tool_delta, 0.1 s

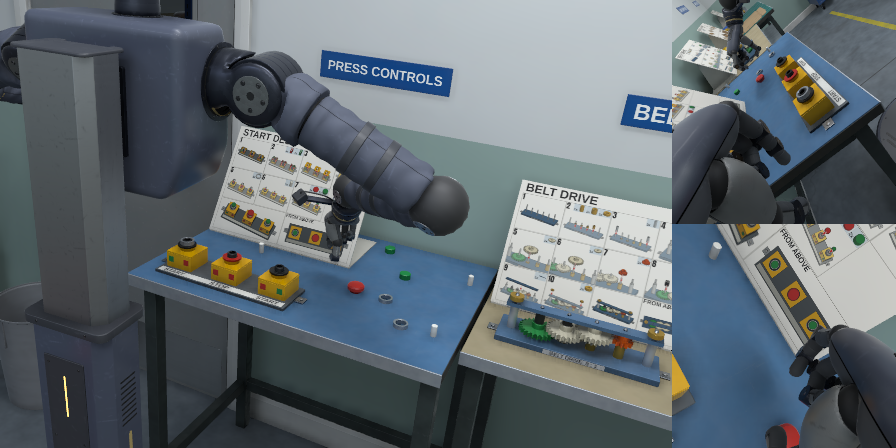R 40 609 1307, 0 100 0, -10 0 99, 30, tips 16 16 107, 16 78 107, 7 44 74, -10 40 66, -21 39 59. L -525 529 1529, 22 97 -13, -83 26 49, 19, tips 15 -23 125, 15 -70 125, 6 -43 74, -10 -41 66, -22 -39 59. Camera 700, 3 38 93, 100 -8 0

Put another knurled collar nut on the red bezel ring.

R453485507500500497499t499500500i500500500m500500500r500500499l500500500 L500500500500500500501t500500500i500501500m500500500r500500499l500500499
